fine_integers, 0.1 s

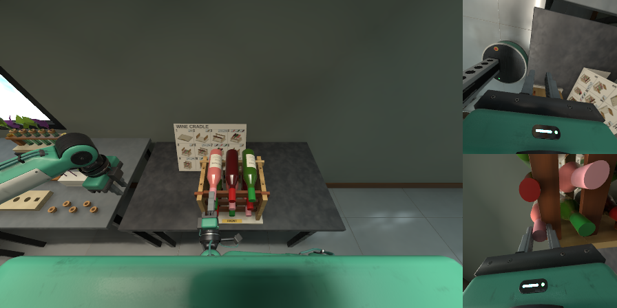R 389 75 275, 100 4 3, 3 0 -100, 27. L 400 401 320, 0 0 -100, 100 0 0, 23. Base. Head 0 49. Camera 132 3 827, 65 0 -76, 0 -100 0
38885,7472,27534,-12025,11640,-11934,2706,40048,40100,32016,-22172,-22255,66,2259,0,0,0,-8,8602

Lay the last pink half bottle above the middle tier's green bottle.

38888,7380,27655,-12040,11642,-11937,4106,40034,40083,32029,-22171,-22255,68,2259,7,-4,0,14,8624
